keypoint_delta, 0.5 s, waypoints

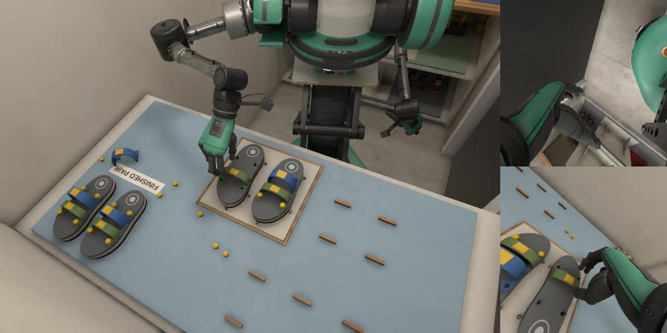R -128 645 469, -1 100 0, -46 -1 -89, 36, tips 15 21 124, 24 72 125, 7 73 126, -10 40 66, -21 39 59. L 494 943 837, -5 61 79, -72 -57 39, 96, tips 15 12 123, 21 -106 124, 4 -106 125, -13 -107 122, -28 -104 102. Base. Camera 1596, -8 81 58, 99 10 0

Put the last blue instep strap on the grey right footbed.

R330482551484500512518501492t500498500i500502500m500501500r500501499l500500500 L500500500 B500500500
